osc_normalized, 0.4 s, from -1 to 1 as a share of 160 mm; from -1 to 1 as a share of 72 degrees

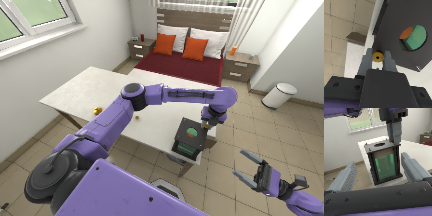R 356 -227 189, 28 96 4, 96 -28 0, 94. L 475 -66 191, 1 1 -100, -16 99 0, 25. Base. Camera 120 30 689, 58 25 -77, 39 -92 0

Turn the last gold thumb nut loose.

[0.000, 0.000, 0.000, 0.000, 0.000, 0.000, -1.00, -0.003, -0.003, -0.002, 0.001, -0.008, 0.667, 0.53, 0.000, 0.000, 0.000]
